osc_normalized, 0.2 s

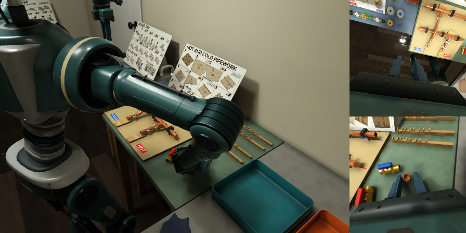R 303 -405 19, 75 5 -66, 6 -100 0, 31. L 444 151 363, 0 0 -100, -40 -92 0, 30. Base. Camera -301 -658 683, 70 43 -58, 53 -85 1

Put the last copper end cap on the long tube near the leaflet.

[-0.003, 0.004, -0.001, 0.000, 0.000, 0.000, 1.00, 0.000, 0.000, 0.000, 0.000, 0.000, 0.000, 0.45, 0.000, 0.000, 0.000]
